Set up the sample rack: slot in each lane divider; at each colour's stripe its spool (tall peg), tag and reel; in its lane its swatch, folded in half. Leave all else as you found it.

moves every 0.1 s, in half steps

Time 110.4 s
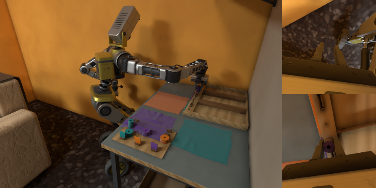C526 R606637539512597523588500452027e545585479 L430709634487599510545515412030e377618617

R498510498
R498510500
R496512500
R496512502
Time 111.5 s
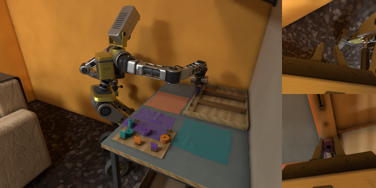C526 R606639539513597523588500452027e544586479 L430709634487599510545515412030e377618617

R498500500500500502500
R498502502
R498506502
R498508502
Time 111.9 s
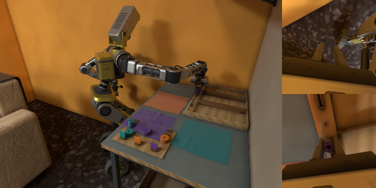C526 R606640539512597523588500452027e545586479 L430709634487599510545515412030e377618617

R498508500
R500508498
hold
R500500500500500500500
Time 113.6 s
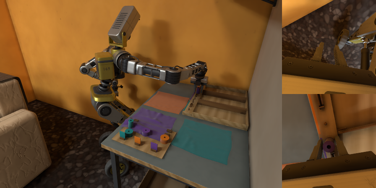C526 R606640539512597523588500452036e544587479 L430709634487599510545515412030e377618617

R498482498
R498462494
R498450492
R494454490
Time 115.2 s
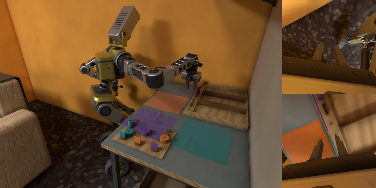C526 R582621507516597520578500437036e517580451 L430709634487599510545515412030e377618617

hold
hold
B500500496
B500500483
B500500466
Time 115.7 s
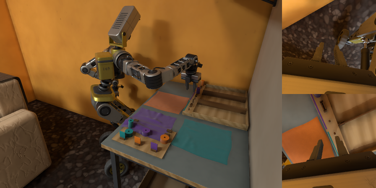C526 R580621502516597519576500435036e515580450 L433709635488599511542515410030e378618618

R500500496 B500500450
R498500496 L502500500 B500500439
B500500434
B500500436
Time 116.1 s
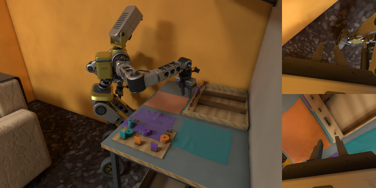C526 R566621479520597516563500422036e494580440 L446709637490599513525515404030e388618629

B500500443
B500500455
B500500471
R502500502
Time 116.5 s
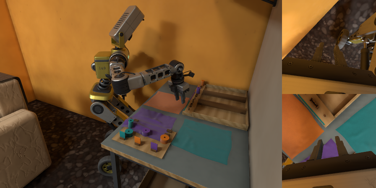C526 R555621466522597514553500415036e477580435 L455709636491599514513515402030e398618637

L498500500
R502500502
hold
hold
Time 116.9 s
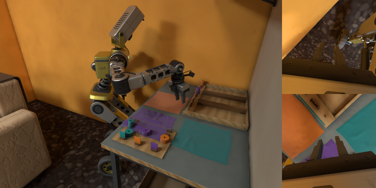C526 R556621467521597514554500416036e477580435 L454709636491599514514515402030e398618637

R492500498500500500506
R457500484500494500500
R417502467500490500500
R398504458500488500500
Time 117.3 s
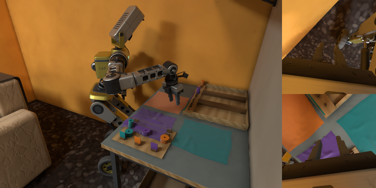C526 R544621462521597515557500418042e467580434 L454709636491599514514515402030e398618637

R396506458500486500500
R398508456500486500500
R398508454500486500500e391496524
R400504456500488502500e397504530
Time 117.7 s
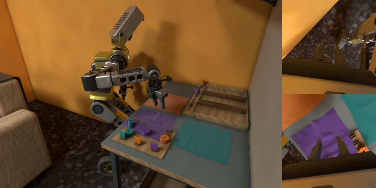C526 R522623452520597517566499425042e442578437 L454709636491599514514515402030e398618637

R400500460502488502500e404504536
R400500460502486502500e408502542
R404506460500488500500e416504547
R415520473500492500500e430508545
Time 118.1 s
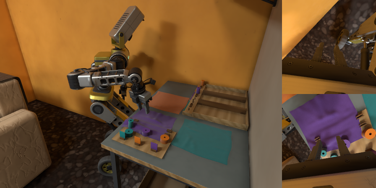C526 R501623444519596519572500430042e423579446 L454709636491599514514515402030e398618637

R427534485e440508544
R430542487e446508544
R434538487e454508542
R458522492
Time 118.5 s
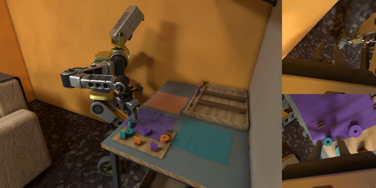C526 R487631441518596519572500431042e410581455 L454709636491599514514515402030e398618637

hold
R500500498
hold
R500504500
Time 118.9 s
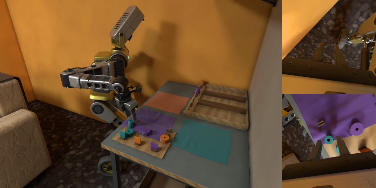C526 R486632441518596519572500431042e409581457 L454709636491599514514515402030e398618637

R500524502500496500500
R500544502502490498500
R500554502502488498500
R502552504502490498500
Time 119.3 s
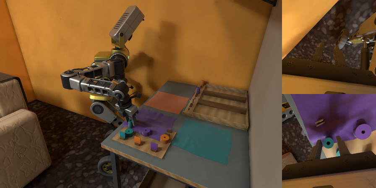C526 R486641441518596521577500436042e410582456 L454709636491599514514515402030e398618637

R502532504502494498500
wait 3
R500500500500500500494
hold
hold
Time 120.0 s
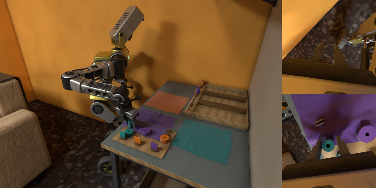C526 R487644442518596523578500437042e410583456 L454709636491599514514515402030e398618637

hold
hold
R500500500500500500494
hold
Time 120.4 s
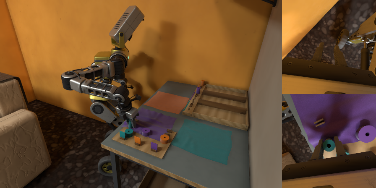C526 R487644442518596522578500437030e410583456 L454709636491599514514515402030e398618637

R500500500500500500494
hold
R500500500500500500494
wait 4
R500488500
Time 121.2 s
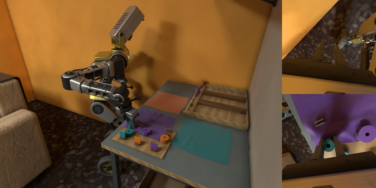C526 R487644442518596522578500437027e410583456 L454709636491599514514515402030e398618637

R500476500e498502502
R500472500
R502472500
R504468500
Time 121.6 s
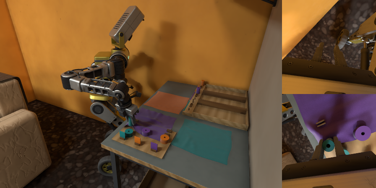C526 R487638442518596522578500437027e410583456 L454709636491599514514515402030e398618637

R506464500
R506462500
R504462502
R502476502
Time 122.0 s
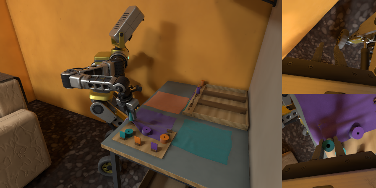C526 R488630442518596522578500437027e411581455 L454709636491599514514515402030e398618637

hold
hold
hold
hold
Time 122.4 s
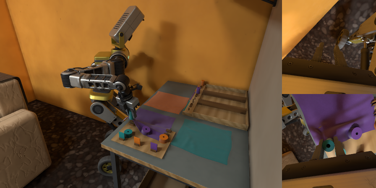C526 R488629442518596523578500437027e411581455 L454709636491599514514515402030e398618637

hold
hold
hold
R500498500
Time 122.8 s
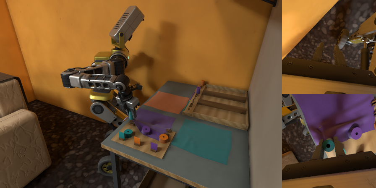C526 R488629442518596523578500437027e411581455 L454709636491599514514515402030e398618637

hold
hold
hold
hold
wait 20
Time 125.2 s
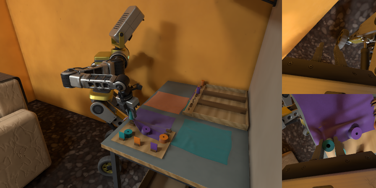C526 R488629442518596523578500437027e411581455 L454709636491599514514515402030e398618637

R496514500
R490528498
R488532498
R488526496e494512508
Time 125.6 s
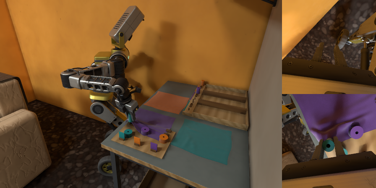C526 R486634442518596523578500437027e409581456 L454709636491599514514515402030e398618637

R488516492
R487506485
R487500483
R487498483
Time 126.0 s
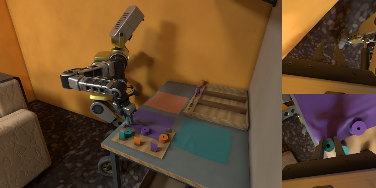C526 R484636439518596523578500437027e408582457 L454709636491599514514515402030e398618637

R487498483
R487498483
R489500484
R489500484
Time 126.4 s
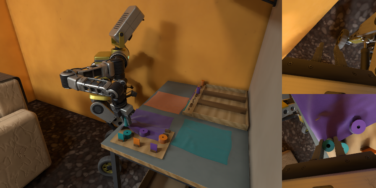C526 R481635436518596523578500437027e408582458 L454709636491599514514515402030e398618637

hold
hold
hold
hold
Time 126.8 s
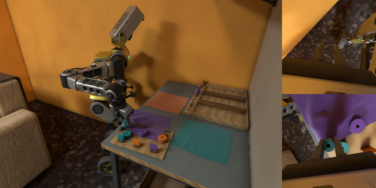C526 R480635434518596523578500437027e408582458 L454709636491599514514515402030e398618637

hold
hold
R500500498
hold
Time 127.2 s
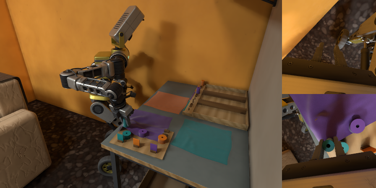C526 R480636434518596523578500437027e408582458 L454709636491599514514515402030e398618637

R506496508
R513492519
R517492523
R517494521
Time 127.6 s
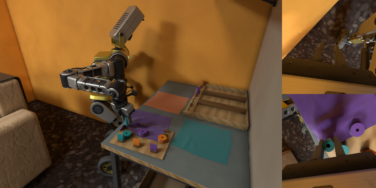C526 R482634437518596522578500437027e408582458 L454709636491599514514515402030e398618637

R515490519
R511484514
R510480512
R512478512
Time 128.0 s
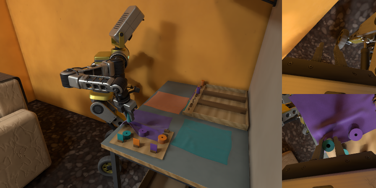C526 R485631440518596522578500437027e409581457 L454709636491599514514515402030e398618637

R512478512
R510480512e504502494
R506486508
hold
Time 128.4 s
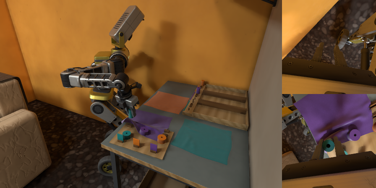C526 R487627443518596522578500437027e410581456 L454709636491599514514515402030e398618637

hold
hold
hold
hold
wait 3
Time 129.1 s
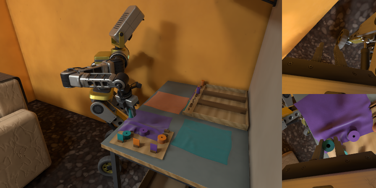C526 R487627443518596522578500437027e410581456 L454709636491599514514515402030e398618637

R541490522
R580482543
R594480552
R592482552e578498445
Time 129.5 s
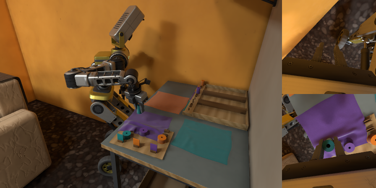C526 R500624450517596522578500437027e420578448 L454709636491599514514515402030e398618637

R594488554500498498500e588502448
R596494556502494498500e598502452
R594498556502492498500
R594500554502494498500
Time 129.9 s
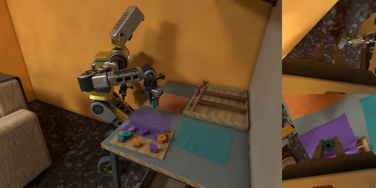C526 R521623462517596524580501440027e441579437 L454709636491599514514515402030e398618637

R592502554502494496500
R592504554504494496500
R592504554502494498500
R594502556502494498500
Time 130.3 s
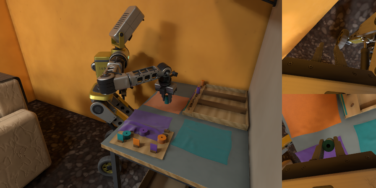C526 R540623474517595526583501444027e464580434 L454709636491599514514515402030e398618637

R596502556502492498500
R598502554502492496500e607504518
R598502552502494496500e603502528
R598500550502494496500e599502536
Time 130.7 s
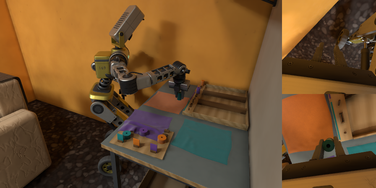C526 R561624486517594529586501449027e488581438 L454709636491599514514515402030e398617637

R596500548502494498500
R590500548502494498500
R570510545
R549522538
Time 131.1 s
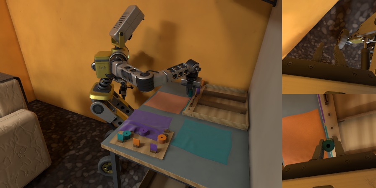C526 R580625497516594531588501452027e507583448 L454709636491599514514515402030e398617637

R539528536
R535526535
R523516523
hold
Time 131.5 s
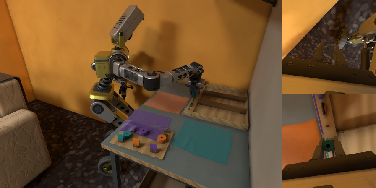C526 R587630504516594531588501452027e514585454 L454709636491599514514515402030e398617637

R500500500
hold
hold
R500502498
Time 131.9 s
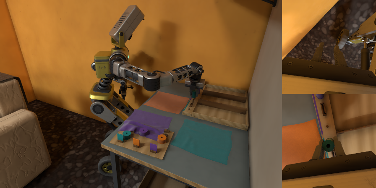C526 R587630504517594531588500452027e514585454 L454709636491599514514515402030e398617637

R500506498
R498510498
R498510498
R498510500
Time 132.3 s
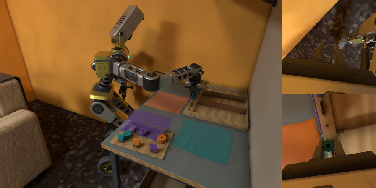C526 R587632503517594531588500452027e513586454 L454709636491599514514515402030e398617637

R500510500
R500512500
R502512500
R500512502
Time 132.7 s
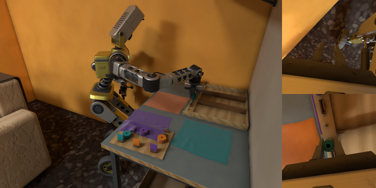C526 R587634504516594531588500452027e513587454 L454709636491599514514515402030e398617637

R500510502
R500510500
R500510500e498496498
R498512500
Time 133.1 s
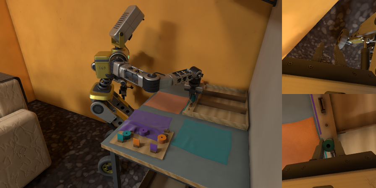C526 R587637504517594531588500452027e513587454 L454709636491599514514515402030e398617637

R498510498
R500512498
R500512500
R500512500
